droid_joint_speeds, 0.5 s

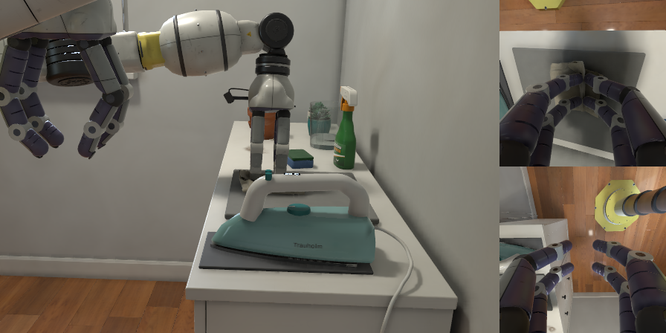R joints 114 27 -81 118 -62 96 125, 450 -88 1020, 0 0 -100, -86 51 0, 44, tips 29 -35 235, 29 35 235, -29 35 235, -29 -34 234. L joints 91 0 -69 25 -96 101 86, 932 112 840, -13 -18 -98, 48 85 -22, 0, tips 30 14 234, 29 -11 233, -29 -13 234, -29 13 233. Torso joints 477. Camera 331 -857 1201, 47 83 -29, 87 -49 2

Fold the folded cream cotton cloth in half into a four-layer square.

[0.00, 0.00, 0.00, 0.00, 0.00, 0.00, 0.00, 0.78, 0.000, 0.000, 0.000, 0.000, 0.000, 0.000, 0.000, 0.000, 0.000, 0.000, 0.000, 0.000, 0.10, -0.26, -0.02, -0.57, -0.02, -0.05, -0.29, 1.00, 0.000, 0.000, 0.000, 0.000, 0.000, 0.000, 0.000, 0.000, 0.000, 0.000, 0.000, 0.000, 0.000]
